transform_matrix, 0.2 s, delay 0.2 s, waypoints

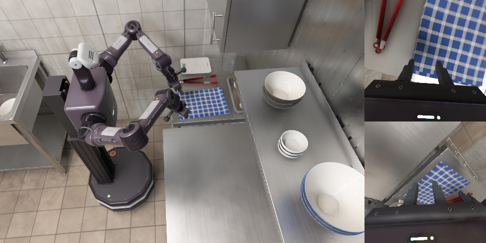R 525 -27 1019, 28 30 -91, -74 68 0, 31. L 525 237 938, 36 8 -93, 22 -98 0, 47. Camera 463 -913 2172, 3 59 -81, 100 -8 -2
right matrix: -0.618 -0.736 0.278 0.525 -0.671 0.677 0.301 -0.027 -0.410 0.000 -0.912 1.019; gripper: 0.031
left matrix: 0.904 0.222 0.364 0.525 0.206 -0.975 0.083 0.237 0.373 0.000 -0.928 0.938; gripper: 0.047

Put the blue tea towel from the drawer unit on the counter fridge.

right matrix: -0.617 -0.736 0.279 0.524 -0.671 0.677 0.301 -0.028 -0.411 -0.001 -0.912 1.014
left matrix: 0.903 0.235 0.360 0.525 0.221 -0.972 0.079 0.236 0.368 0.009 -0.930 0.933
